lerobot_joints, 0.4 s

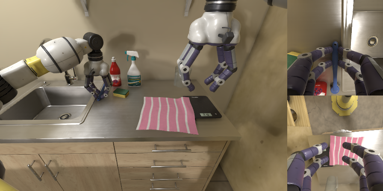R joints 125 9 -98 74 -57 98 135, 675 0 1173, 0 0 -100, -32 95 0, 54, tips 29 -40 234, 29 40 234, -29 40 234, -29 -40 234. L joints 91 54 -76 80 -94 107 136, 770 593 935, -2 5 -100, -34 94 5, 16, tips 30 20 234, 29 -21 234, -29 -21 234, -29 22 234. Torso joints 525. Camera 154 33 1411, 78 31 -54, 37 -93 0
{"right_j1.pos": 124.6, "right_j2.pos": 9.5, "right_j3.pos": -98.0, "right_j4.pos": 73.5, "right_j5.pos": -56.8, "right_j6.pos": 97.8, "right_j7.pos": 135.2, "right_grip.pos": 27, "right_thumb_x.pos": 29.5, "right_thumb_y.pos": -40.1, "right_thumb_z.pos": 234.4, "right_index_x.pos": 29.5, "right_index_y.pos": 39.9, "right_index_z.pos": 234.2, "right_middle_x.pos": -29.5, "right_middle_y.pos": 39.9, "right_middle_z.pos": 234.2, "right_ring_x.pos": -29.5, "right_ring_y.pos": -39.9, "right_ring_z.pos": 234.2, "left_j1.pos": 90.6, "left_j2.pos": 53.8, "left_j3.pos": -75.6, "left_j4.pos": 80.3, "left_j5.pos": -94.4, "left_j6.pos": 106.8, "left_j7.pos": 135.6, "left_grip.pos": 8, "left_thumb_x.pos": 29.5, "left_thumb_y.pos": 20.0, "left_thumb_z.pos": 233.7, "left_index_x.pos": 29.5, "left_index_y.pos": -21.2, "left_index_z.pos": 233.8, "left_middle_x.pos": -29.5, "left_middle_y.pos": -21.4, "left_middle_z.pos": 234.1, "left_ring_x.pos": -29.5, "left_ring_y.pos": 21.8, "left_ring_z.pos": 234.4, "t1.pos": 524.9}

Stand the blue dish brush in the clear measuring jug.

{"right_j1.pos": 125.2, "right_j2.pos": 9.8, "right_j3.pos": -97.7, "right_j4.pos": 73.7, "right_j5.pos": -56.4, "right_j6.pos": 98.3, "right_j7.pos": 135.3, "right_grip.pos": 27, "right_thumb_x.pos": 29.5, "right_thumb_y.pos": -40.0, "right_thumb_z.pos": 234.4, "right_index_x.pos": 29.5, "right_index_y.pos": 40.3, "right_index_z.pos": 234.3, "right_middle_x.pos": -29.5, "right_middle_y.pos": 40.3, "right_middle_z.pos": 234.3, "right_ring_x.pos": -29.5, "right_ring_y.pos": -40.3, "right_ring_z.pos": 234.3, "left_j1.pos": 93.9, "left_j2.pos": 54.8, "left_j3.pos": -78.3, "left_j4.pos": 82.3, "left_j5.pos": -92.3, "left_j6.pos": 107.5, "left_j7.pos": 136.0, "left_grip.pos": 0, "left_thumb_x.pos": 29.5, "left_thumb_y.pos": 7.6, "left_thumb_z.pos": 228.9, "left_index_x.pos": 29.5, "left_index_y.pos": -2.4, "left_index_z.pos": 226.3, "left_middle_x.pos": -29.5, "left_middle_y.pos": -1.3, "left_middle_z.pos": 226.6, "left_ring_x.pos": -29.5, "left_ring_y.pos": 0.7, "left_ring_z.pos": 225.9, "t1.pos": 513.4}
